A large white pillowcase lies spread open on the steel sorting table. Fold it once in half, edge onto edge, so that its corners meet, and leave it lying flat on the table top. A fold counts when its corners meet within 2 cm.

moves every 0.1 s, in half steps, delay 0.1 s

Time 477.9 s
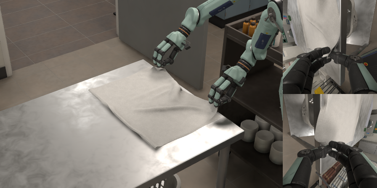C535 R522788730439566457446425462000t500495672i515506673m485506673e636693741 L578787649439566457554575538000t500508674i515492674m485494673e624672623

R504492502t500481504i500518505m500518505
R503490503t500485501i500515502m500515502
R504488504501500499500t500487501i500513501m500513501
R507490505502500496500t500488500i500513500m500512500
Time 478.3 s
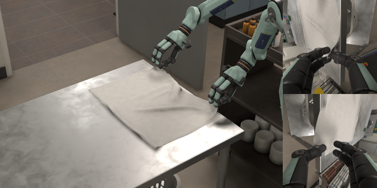C535 R522786731438566457446425462025t500476676i515523678m485523678e637692741 L578787649439566457554575538000t500508674i515492674m485494673e624672623

R513488505506500489500t500491500m500509500
R515486505510500485500
R515484505513500482500
R515486508515500478500
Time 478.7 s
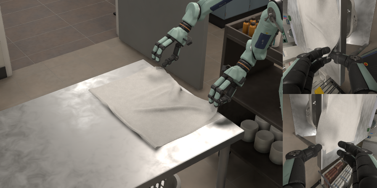C535 R525784732444573461440432458049t500463677i515535678m485535678e635683736 L578787649439566457554575538000t500508674i515492674m485494673e624672623

R514486509516500477500
R512486508516500477500
R513490505512500481500
R508492506509500486500
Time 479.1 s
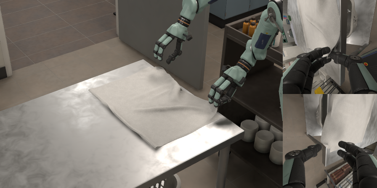C535 R528781734455584468431445452050t500463676i515535678m485535678e630675730 L578787649439566457554575538000t500508674i515492674m485494673e624672623

R506496503506500492500
R501498501
hold
R500500500
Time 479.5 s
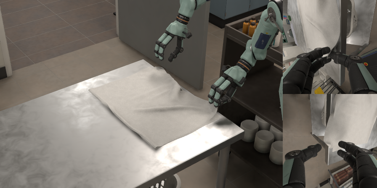C535 R530780735461588472428452450050t500463676i515535678m485535678e627672726 L578787649439566457554575538000t500508674i515492674m485494673e624672623

hold
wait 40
Rt500505500i500509500m500507500
Rt500510502i500511500m500511500
Rt500510502
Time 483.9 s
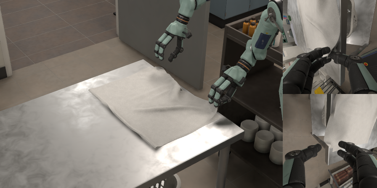C535 R530780735461588472428452450051t500465677i515539678m485538678e627672726 L578787649439566457554575538000t500508674i515493674m485494673e624672623

Rt500511501
Rt500514499
Rt500515498
hold
